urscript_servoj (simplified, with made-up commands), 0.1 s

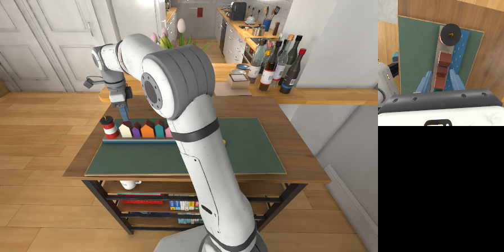R joints -25 24 81 0 75 -65, 571 243 155, 0 0 -100, 100 0 0, 44. Torso joints 455. Base. Head -15 42. Camera 4 128 553, 72 -19 -67, -26 -97 0
servoj([-0.4437, 0.4191, 1.4082, 0.0031, 1.3093, -1.1262])
rq_move(153)
set_torso([0.455])
set_base([0.000, 0.000, 0.0000])
set_head([-0.2632, 0.7318])

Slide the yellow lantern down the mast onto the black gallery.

servoj([-0.3683, 0.3212, 1.5537, 0.0003, 1.2661, -1.2011])
set_base([0.000, 0.000, -0.0001])
